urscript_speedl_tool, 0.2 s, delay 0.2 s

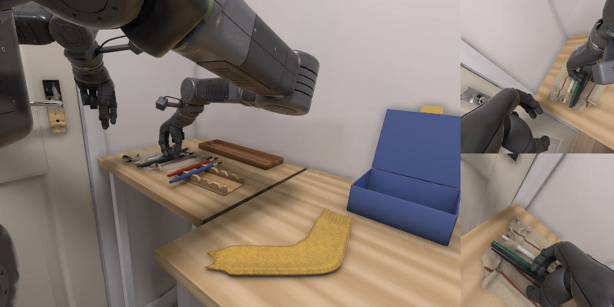R -173 246 759, 1 100 0, -75 0 66, 24, tips 15 27 125, 24 66 125, 6 66 125, -10 40 66, -21 39 60. L -296 121 619, -1 100 0, 27 1 -96, 38, tips 15 -20 125, 24 -73 126, 7 -73 125, -10 -40 66, -22 -39 60. Base. Camera 273, 1 30 95, 100 -3 0

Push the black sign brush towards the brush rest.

speedl(in_tool([0.002, -0.016, 0.001, 0.00, 0.00, 0.00]), a=5) # right
rq_move(191) # right
set_thumb([0.000, 0.000, 0.000]) # right
set_index([0.000, 0.000, 0.000]) # right
set_middle([0.000, 0.000, 0.000]) # right
set_ring([0.000, 0.000, 0.000]) # right
set_little([0.000, 0.000, 0.000]) # right
speedl(in_tool([0.000, 0.000, 0.000, 0.00, 0.00, 0.00]), a=5) # left
rq_move(154) # left
set_thumb([0.000, 0.000, 0.000]) # left
set_index([0.000, 0.000, 0.000]) # left
set_middle([0.000, 0.000, 0.000]) # left
set_ring([0.000, 0.000, 0.000]) # left
set_little([0.000, 0.000, 0.000]) # left
set_base([0.000, 0.000, 0.00])
